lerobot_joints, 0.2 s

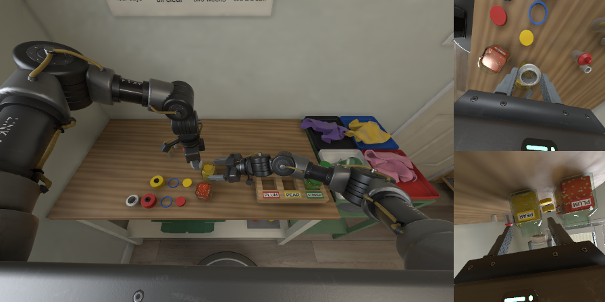R joints 49 25 -80 93 -22 -3 50, 500 61 73, 17 88 -44, -98 19 0, 72. L joints 97 16 -115 101 -66 3 97, 501 132 128, 0 0 -100, 97 23 0, 47. Torso joints 786. Base. Camera 126 0 675, 62 1 -79, 2 -100 0
{"right_j1.pos": 48.9, "right_j2.pos": 25.1, "right_j3.pos": -80.3, "right_j4.pos": 93.1, "right_j5.pos": -22.2, "right_j6.pos": -3.1, "right_j7.pos": 49.6, "right_grip.pos": 65, "left_j1.pos": 97.5, "left_j2.pos": 16.4, "left_j3.pos": -115.1, "left_j4.pos": 101.5, "left_j5.pos": -66.0, "left_j6.pos": 2.5, "left_j7.pos": 97.1, "left_grip.pos": 42, "t1.pos": 785.8, "forward.pos": 0.0, "left.pos": 0.0, "turn_left.pos": 0.0}

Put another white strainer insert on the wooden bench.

{"right_j1.pos": 48.0, "right_j2.pos": 31.2, "right_j3.pos": -79.2, "right_j4.pos": 100.6, "right_j5.pos": -21.5, "right_j6.pos": -5.8, "right_j7.pos": 51.5, "right_grip.pos": 65, "left_j1.pos": 97.2, "left_j2.pos": 24.0, "left_j3.pos": -116.8, "left_j4.pos": 105.9, "left_j5.pos": -65.3, "left_j6.pos": 0.0, "left_j7.pos": 93.4, "left_grip.pos": 38, "t1.pos": 790.4, "forward.pos": 0.1, "left.pos": 0.0, "turn_left.pos": 0.0}
